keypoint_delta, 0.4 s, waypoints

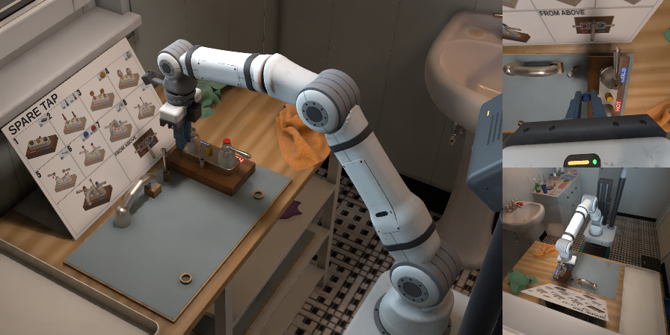R -145 1080 1278, 0 100 0, 45 0 89, 17. Base. Camera 1215, 1 67 74, 100 -1 0

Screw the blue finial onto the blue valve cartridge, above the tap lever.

R516478559511500506489500495 B500500500
